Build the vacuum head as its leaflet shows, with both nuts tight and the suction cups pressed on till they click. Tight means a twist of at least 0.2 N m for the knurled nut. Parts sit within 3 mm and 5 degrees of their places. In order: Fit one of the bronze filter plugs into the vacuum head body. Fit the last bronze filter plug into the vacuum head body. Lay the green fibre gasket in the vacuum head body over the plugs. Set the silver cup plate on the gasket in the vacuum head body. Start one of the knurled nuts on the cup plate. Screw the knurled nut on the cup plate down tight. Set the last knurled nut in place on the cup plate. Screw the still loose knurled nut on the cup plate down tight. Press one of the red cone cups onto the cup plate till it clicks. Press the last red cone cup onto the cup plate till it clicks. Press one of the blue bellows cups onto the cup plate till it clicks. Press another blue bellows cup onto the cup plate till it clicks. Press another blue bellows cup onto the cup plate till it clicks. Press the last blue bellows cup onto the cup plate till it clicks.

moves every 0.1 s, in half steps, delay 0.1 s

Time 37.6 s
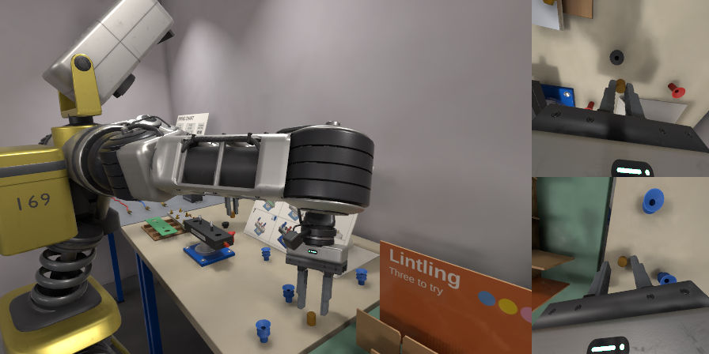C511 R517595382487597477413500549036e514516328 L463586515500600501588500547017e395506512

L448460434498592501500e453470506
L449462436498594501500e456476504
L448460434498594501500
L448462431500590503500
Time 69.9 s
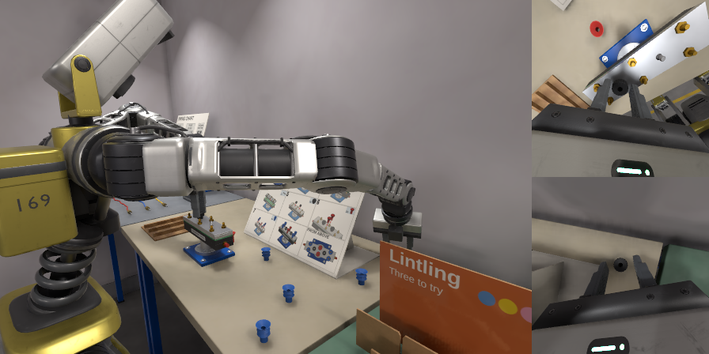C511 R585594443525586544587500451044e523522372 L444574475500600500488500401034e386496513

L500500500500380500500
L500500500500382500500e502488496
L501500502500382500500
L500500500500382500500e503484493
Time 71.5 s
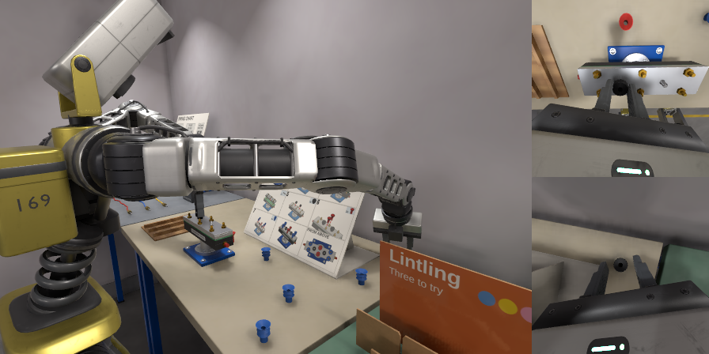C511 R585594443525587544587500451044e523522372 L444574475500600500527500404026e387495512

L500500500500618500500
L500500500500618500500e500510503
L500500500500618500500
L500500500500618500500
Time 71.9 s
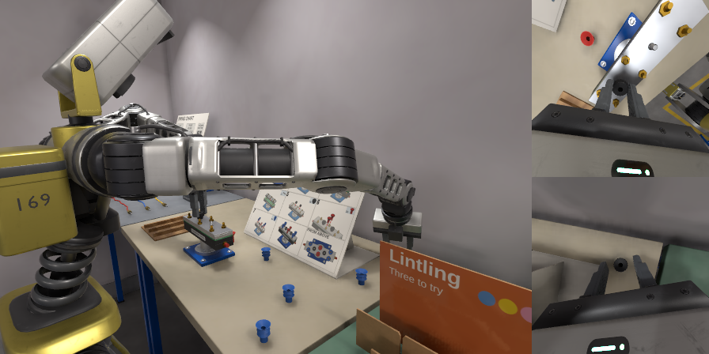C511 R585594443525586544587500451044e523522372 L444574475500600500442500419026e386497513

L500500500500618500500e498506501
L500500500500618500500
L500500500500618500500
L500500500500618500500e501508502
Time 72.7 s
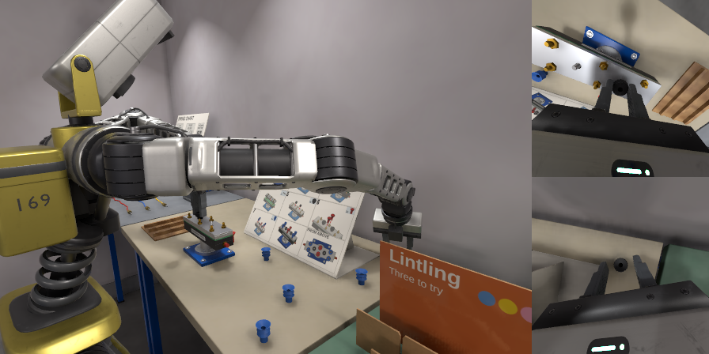C511 R585594443525586544587500451044e523522372 L444574475500600500434500575026e386501514

L500500500500618500500
L500500500500618500500e503506500
L500500500500610500500
L502500499500568500500
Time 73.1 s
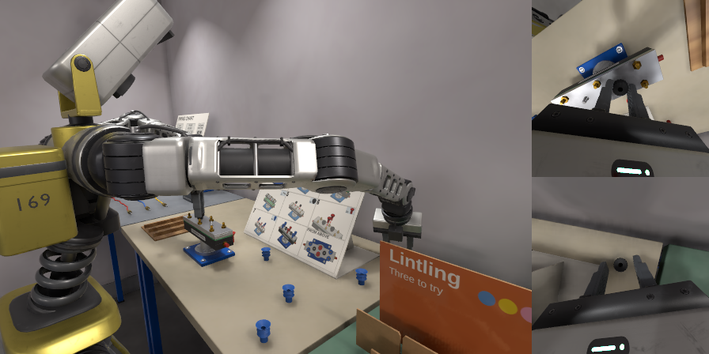C511 R585594443525587544587500451044e523522372 L444574475500600500516500599026e385503515

L502500499500524500500
hold
hold
L502500499500450500510e499490498
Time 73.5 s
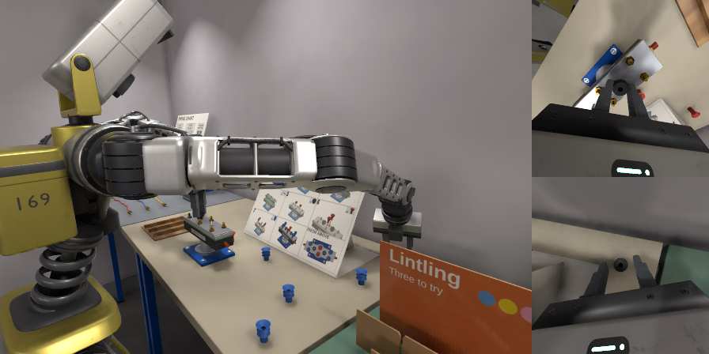C511 R585594443525587544587500451044e523522372 L444574475500600500536500593026e385504515

L502500499500400500508
L500500500500382500500
L498500501500382500500e500488497
L500500500500382500500
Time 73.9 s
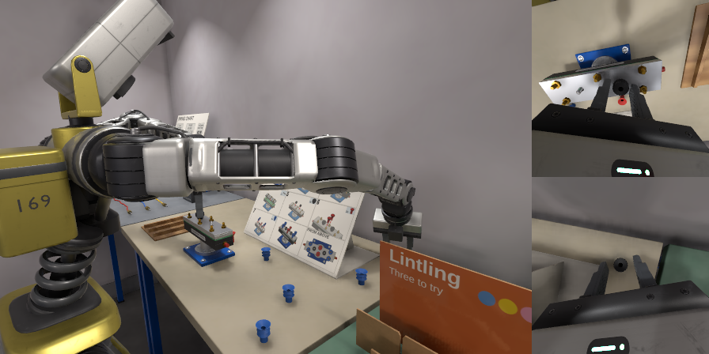C511 R585594443525587544587500451044e523522372 L444574475500600500467500594034e385503514

L502500499500382500500
L500500500500382500500
L498500501500382500500e502488496
L500498500501382502500
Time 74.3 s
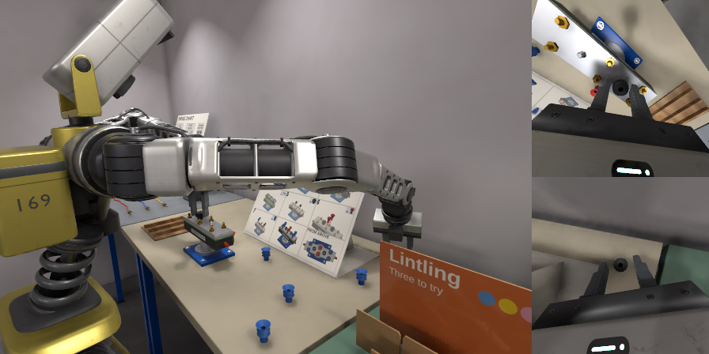C511 R585594443525586544587500451044e523522372 L444574475500600500406501533034e385501514

L500500500501382502500
L500500500500382500500e499490498
L500500500500382500500
L500500500500382500500
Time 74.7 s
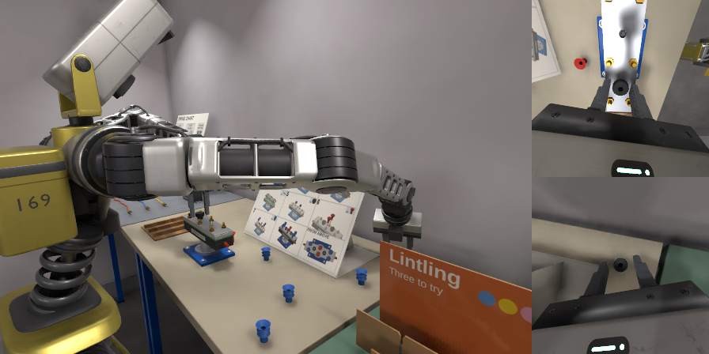C511 R585594443525587544587500451044e523522372 L444574475500600500415500447034e386499513

L500500500500382500500e500488497
L500500500500380500500
L500500500500382500500
L500500500500382500500e502488496
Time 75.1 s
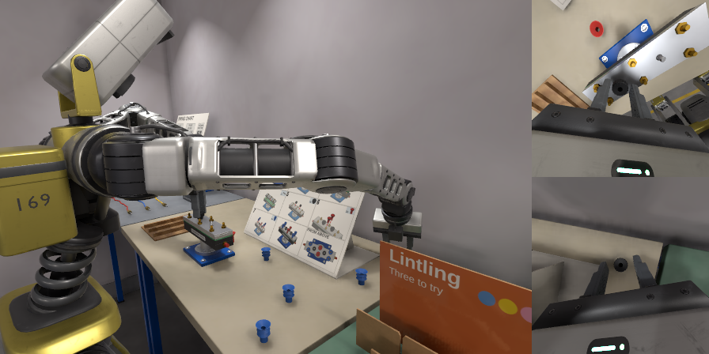C511 R585594443525586544587500451044e523522372 L444574475500600500489500401034e386496513

L500500500500382500500
L500500500500382500500e501484494
L500500500500382500500
L500498500500382500500
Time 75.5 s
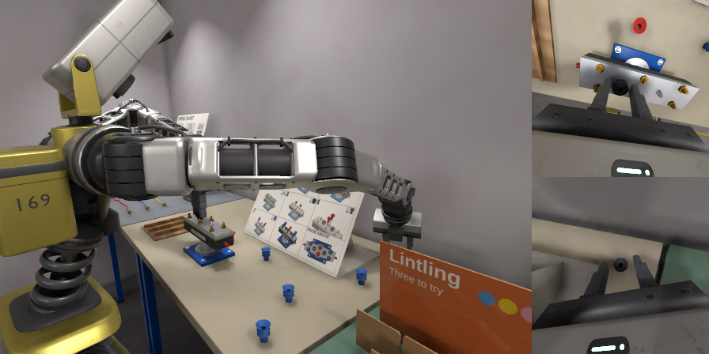C511 R585594443525586544587500451044e523522372 L444574475500600500570500429034e387494512

L500500500500382500500e501482494
L500502500500382500500
L500500500500398500466
L500500500500480500500
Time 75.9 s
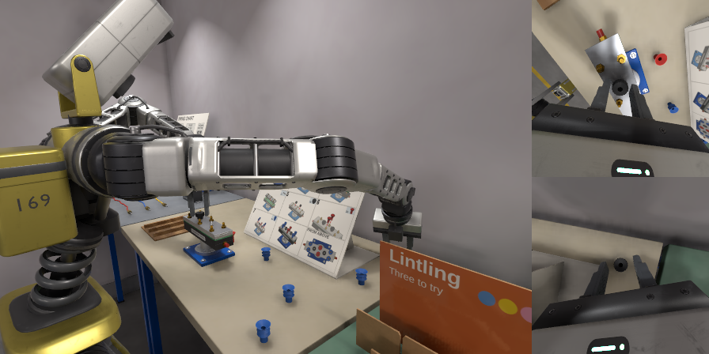C511 R585594443525586544587500451044e523522372 L444574475500600500600500509034e388491510

L500500500500570500500e498506504
L500500500500612500500
L500500500500618500500
L500500500500618500500e496512505
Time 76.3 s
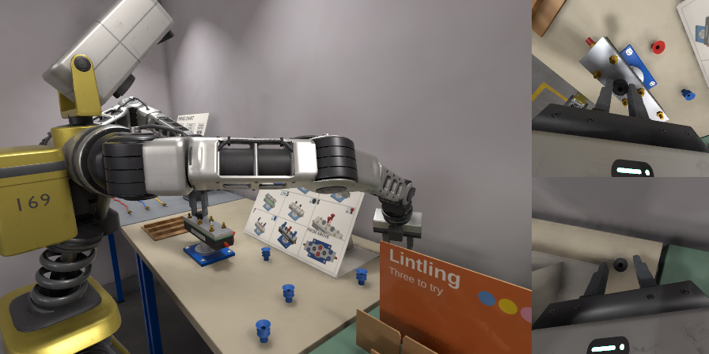C511 R585594443525586544587500451044e523522372 L444574475500600500592500461026e387492511

L500500500500618500500
L500500500500618500500e498510504
L500500500500618500500
L500500500500620500500
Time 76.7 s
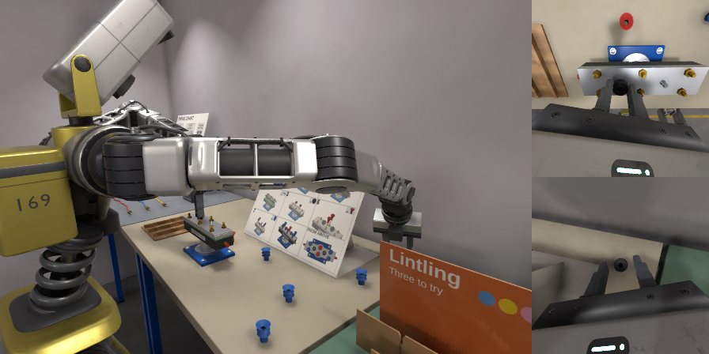C511 R585594443525587544587500451044e523522372 L444574475500600500528500404026e387495512

L500500500500620500500e498510504
L500500500500618500500
L500500500500618500500e497506502
L500500500500618500500
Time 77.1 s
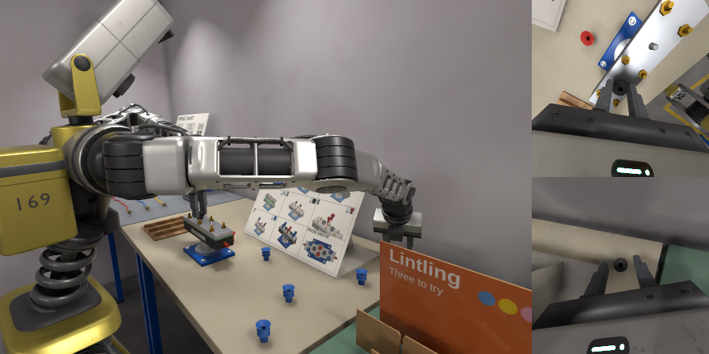C511 R585594443525586544587500451044e523521372 L444574475500600500442500419026e386498513

L500500500500618500500
L500500500500618500500e501510502
L500500500500618500500
L500500500500618500500e500504500
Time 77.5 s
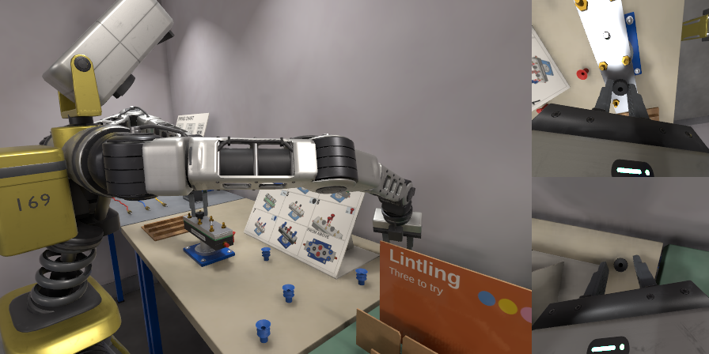C511 R585594443525587544587500451044e523522372 L444574475500600500400500495026e386500514

L500500500500618500500
L500500500500618500500
L500500500500620500500e503508500
L500500500500620500500
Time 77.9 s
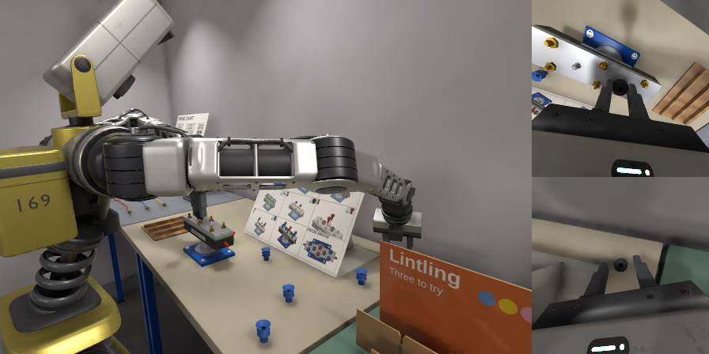C511 R585594443525587544587500451044e523522372 L444574475500600500433500575026e385502514

L500500500500618500500
L500500500500618500500e502502499
L500500500500610500500
L500500500500568500500
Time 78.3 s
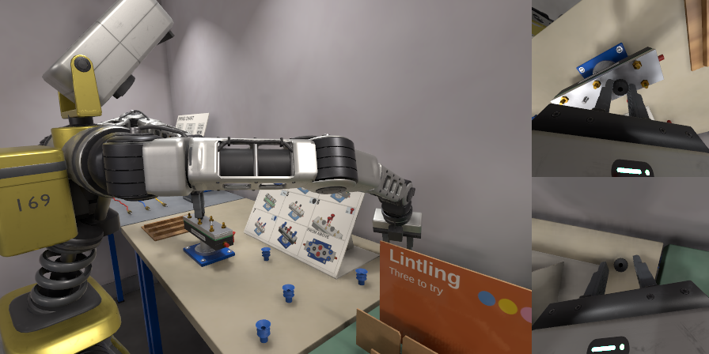C511 R585594443525586544587500451044e523522372 L444574475500600500516500599026e385503514

L500500500500524500500
hold
hold
L500500500500450500510
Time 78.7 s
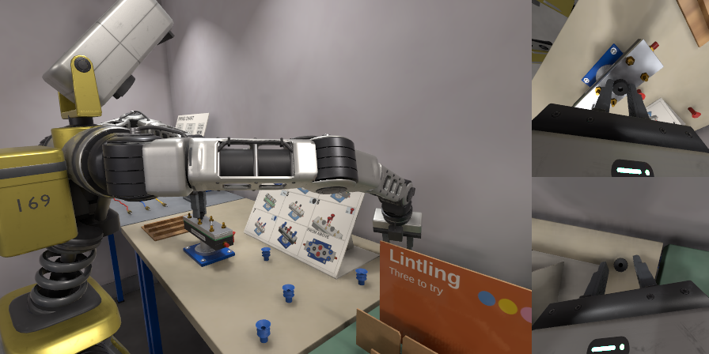C511 R585594443525586544587500451044e523522372 L444574475500600500536500593026e385504515

L500500500500400500508e503494498
L500500500500382500500
L500500500500382500500e502488496
L500500500500382500500
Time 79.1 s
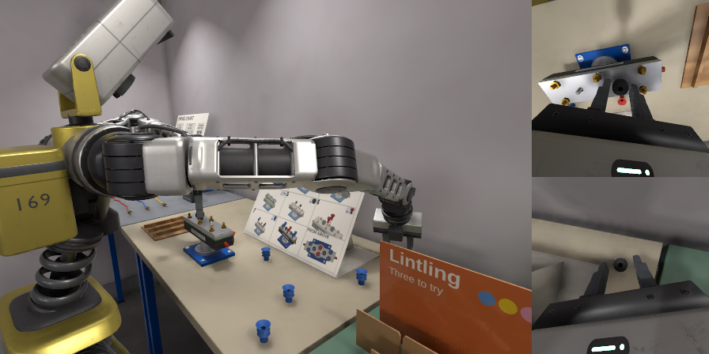C511 R585594443525586544587500451044e523522372 L444574475500600500467501594034e385503514

L500498500501382502500
L500500500501382502500
L500500500500382500500e505492497
L500500500500382500500
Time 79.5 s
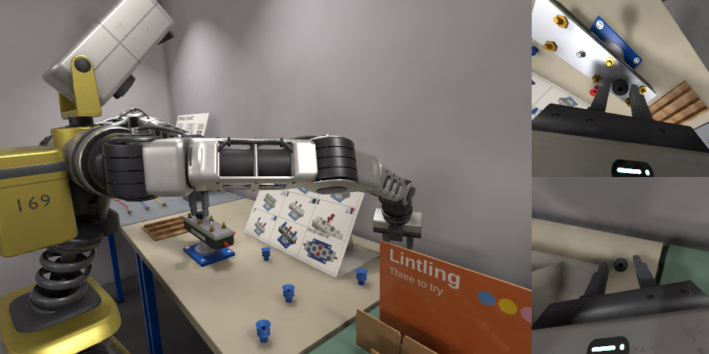C511 R585594443525587544587500451044e523522372 L444574475500600500406500533034e386501514

L500500500500382500500e502488496
L500502500500382500500
L502500499500382500500
L500500500500382500500e500486497
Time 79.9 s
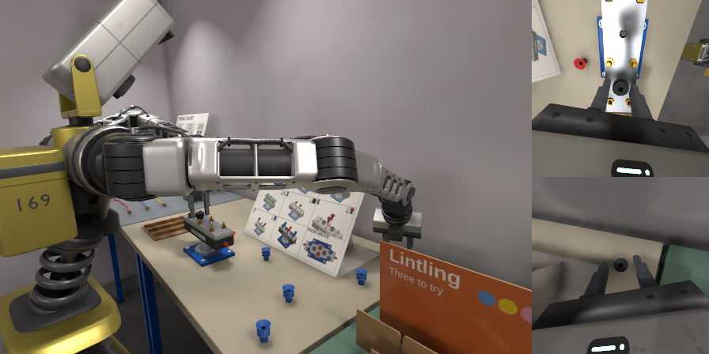C511 R585594443525586544587500451044e523522372 L444574475500600500415500447034e386499513

L500500500500382500500
L500500500500382500500
L500500500500382500500e502488496
L500500500500382500500
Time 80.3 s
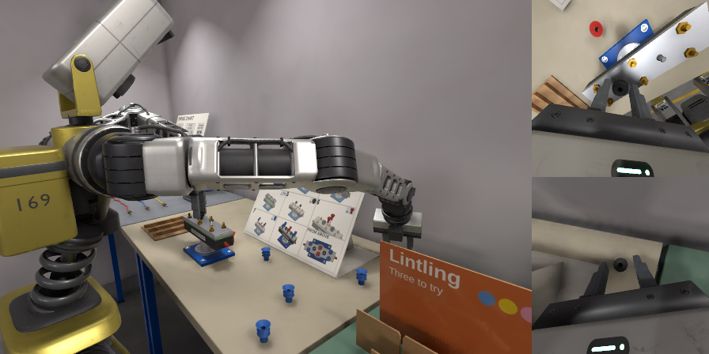C511 R585594443525586544587500451044e523522372 L444574475500600500489500401034e386497513

L499500498500382500500
L500500500500382500500e502486496
L500500500500382500500
L500498500500382500500
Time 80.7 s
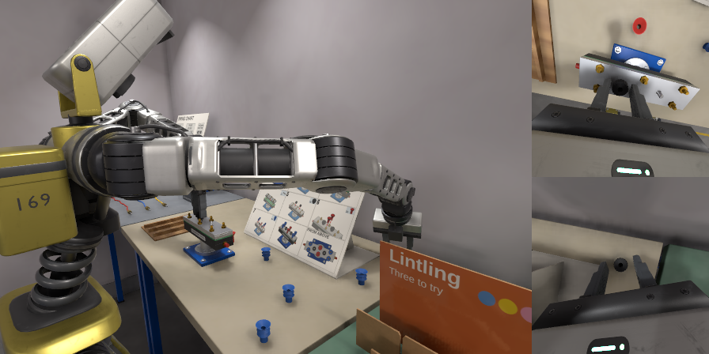C511 R585594443525587544587500451044e523522372 L444574475500600500570500429034e387494512

L500500500500382500500e501486494
L500500500500382500500
L500500500500398500466
L500500500499480498500e499494498
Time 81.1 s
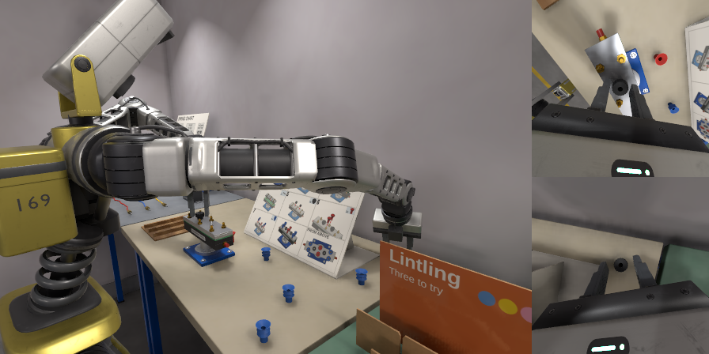C511 R585594443525586544587500451044e523522372 L444574475500600500600500509031e388492511

L500500500499570498500
L500500500500610500500
L501500502500618500500e496512505
L501500502500618500500
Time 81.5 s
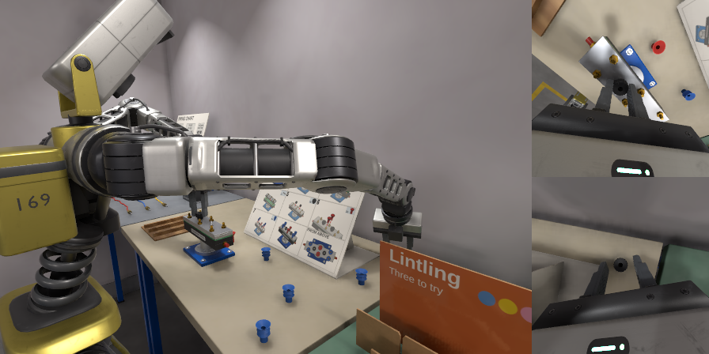C511 R585594443525586544587500451044e523522372 L444574475500600500592500462025e387493511

L501500502500618500500
L501500502500618500500e496510505
L501500502500618500500
L502500499500620500500
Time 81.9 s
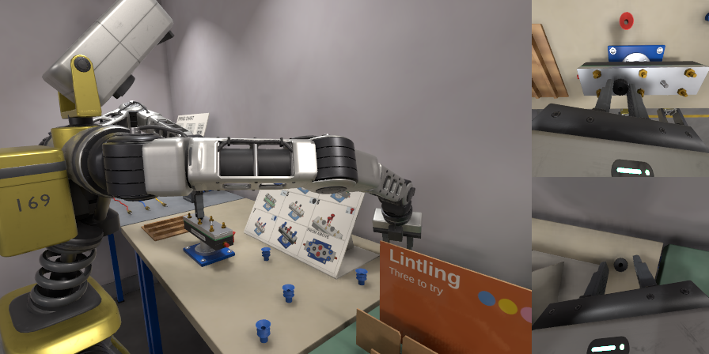C511 R585594443525586544587500451044e523522372 L444574475500600500528500404025e387495512

L502500499500620500500e498508504
L502500499500618500500
L502500499500618500500
L502500499500618500500e500508503
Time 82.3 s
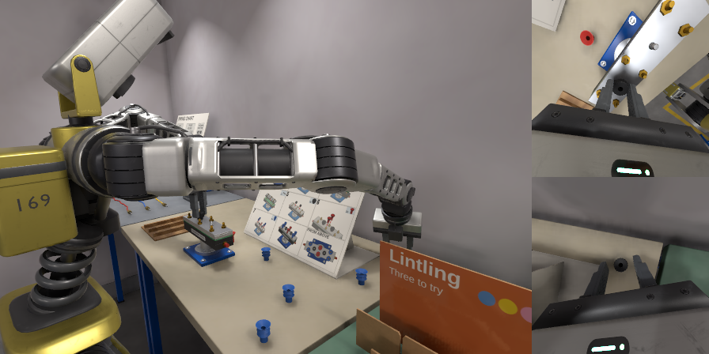C511 R585594443525586544587500451044e523522372 L444574475500600500442500419025e386498513

L502500499500618500500
L502500499500618500500e497504502
L502500499498618501500
L502500499500620500500
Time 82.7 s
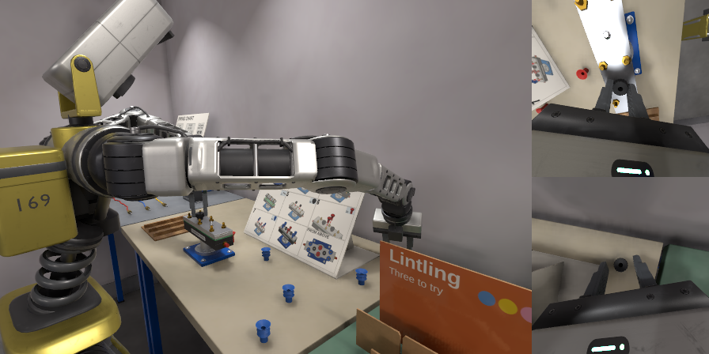C511 R585594443525586544587500451044e523522372 L444574475500600500400500494025e386500514

L500500500500620500500e501508502
L500500500500618500500
L500500500500618500500
L500500500500618500500e500504500
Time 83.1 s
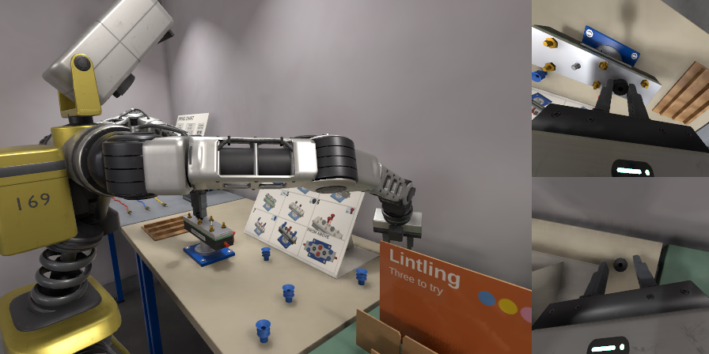C511 R585594443525586544587500451044e523521372 L444574475500600500434500575025e386502514

L500500500500618500500
L500500500500618500500
L500500500500610500500e498502501
L500500500500568500500
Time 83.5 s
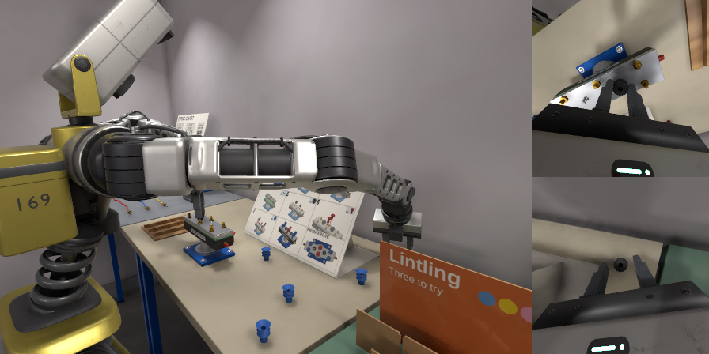C511 R585594443525587544587500451044e523522372 L444574475500600500516500599025e385504515

L500500500500524500500
hold
hold
R498506501 L500500500500452500510
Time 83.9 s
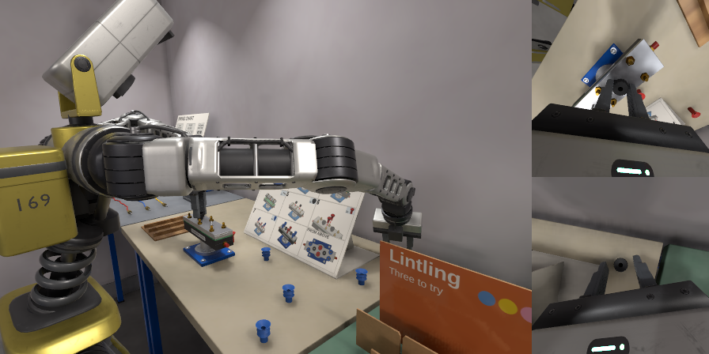C511 R585594443525586544587500451044e523522372 L444574475500600500536500593025e385503514

R497514502 L500500500500404500509
R498524501 L500500500500386500500e503494498
R500526500 L500500500500386500500
R500518500 L500500500500386500500e499488498
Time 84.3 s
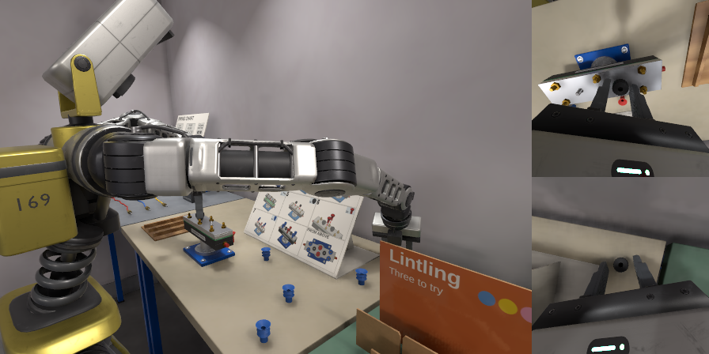C511 R585598444525587543587500451044e523523373 L444574475500600500469500595034e386503514

L500502500500384500500
L500500500500384500500
L500500500500386500500e503494498
L500500500500386500500
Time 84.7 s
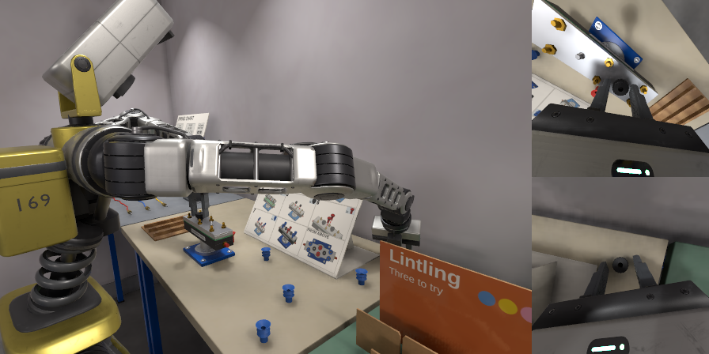C511 R585599444525586544587500451044e523525374 L444575475500600500407500537034e386501514

L500500500500386500500e502488496
L500500500500386500500
L500498500500384500500
L500500500500384500500e503492498
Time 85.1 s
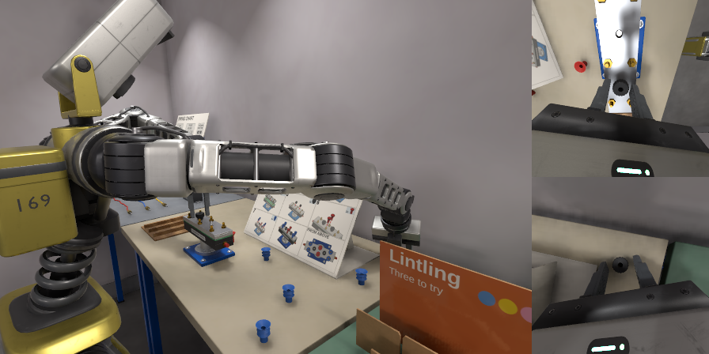C511 R585599444525586544587500451044e523525373 L444575475500600500412500453034e386499513

L500500500500386500500
L500500500500386500500e502488496
L500500500500384500500
L500500500500384500500e500488497
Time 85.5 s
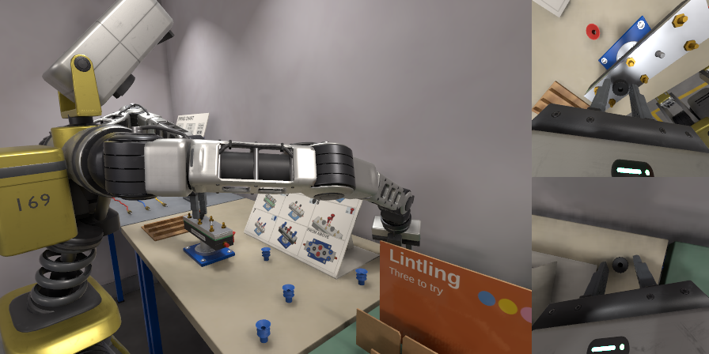C511 R585599444525586544587500451044e523525374 L444575475500600500479500402034e387497513

L500500500500386500500
L500500500499386498500e499486496
L500500500499386498500
L499500498500386500500
